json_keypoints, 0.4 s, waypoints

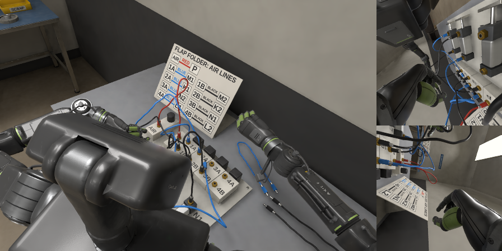R 572 -143 250, 93 22 -30, -11 93 36, 6, tips 15 32 124, 16 61 125, 7 44 74, -10 40 66, -21 40 59. L 409 178 189, 65 -68 -34, 72 69 1, 11, tips 15 -28 124, 15 -66 125, 6 -43 74, -10 -40 66, -21 -39 60. Base. Camera -80 -143 826, 67 22 -71, 37 -93 6
{"right": {"points": [460.6, -169.9, 285.6, 573.4, -155.1, 245.4, 570.7, -131.3, 254.8], "thumb": [15.1, 32.0, 124.4], "index": [15.8, 61.4, 125.1], "middle": [6.6, 44.1, 74.5], "ring": [-9.7, 40.1, 65.9], "little": [-21.5, 39.5, 59.1]}, "left": {"points": [330.8, 259.2, 229.7, 420.2, 188.5, 188.9, 397.6, 166.9, 188.7], "thumb": [15.2, -28.2, 124.3], "index": [15.2, -65.6, 125.1], "middle": [6.5, -43.4, 73.8], "ring": [-10.2, -39.9, 65.8], "little": [-21.1, -39.1, 59.9]}, "base": [0.0, 0.0, 0.000]}

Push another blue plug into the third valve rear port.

{"right": {"points": [422.9, -148.6, 275.1, 525.9, -109.7, 225.8, 518.4, -87.1, 234.5], "thumb": [15.3, 32.0, 124.1], "index": [15.7, 61.5, 125.1], "middle": [6.6, 43.8, 74.2], "ring": [-9.7, 40.5, 65.8], "little": [-21.3, 39.5, 58.4]}, "left": {"points": [330.3, 258.2, 230.0, 421.0, 189.0, 189.4, 398.2, 166.7, 189.1], "thumb": [15.2, -28.3, 124.3], "index": [15.2, -65.4, 125.1], "middle": [6.4, -43.7, 73.8], "ring": [-10.3, -39.8, 65.9], "little": [-21.2, -39.1, 60.0]}, "base": [0.0, 1.0, 0.000]}
